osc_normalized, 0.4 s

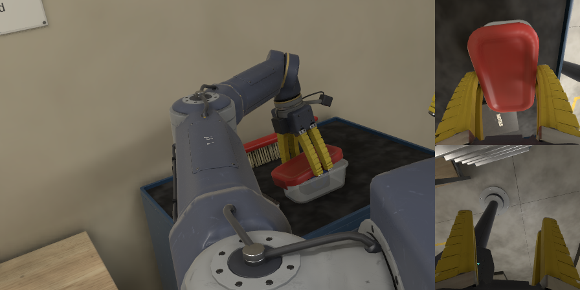R 429 -124 1255, 0 0 -100, 16 -99 0, 110. L 776 96 1025, -5 -18 -98, -86 -49 13, 94. Camera -229 235 1541, 92 6 -39, 0 -99 -14

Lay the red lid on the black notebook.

[0.000, 0.000, 0.000, 0.000, 0.000, 0.000, -1.00, -0.011, 0.105, 0.192, 0.026, -0.015, -0.119, -0.35]
